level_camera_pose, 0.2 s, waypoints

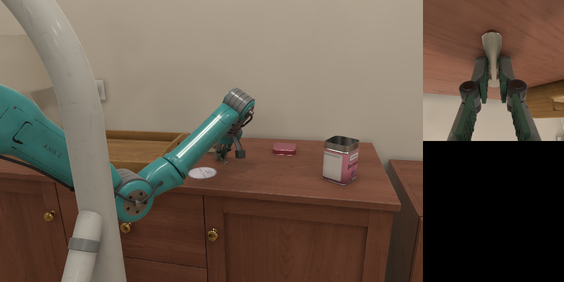R 12 417 1103, -23 83 51, -91 0 -42, 11. Camera 437, -1 32 95, 100 4 0
R503604526477583551409500458011

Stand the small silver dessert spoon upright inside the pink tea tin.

R503604526477583551409500458000
